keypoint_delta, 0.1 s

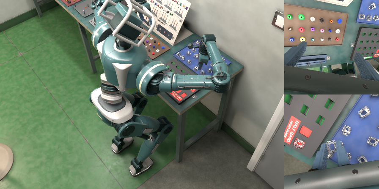R 255 1262 1197, -15 99 2, 10 -1 99, 20. L -48 1146 1500, 20 94 -27, 50 -33 -80, 110. Base. Camera 1343, -5 78 62, 100 7 0

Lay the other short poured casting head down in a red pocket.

R474502472510499486481500474 L500500500 B500500500
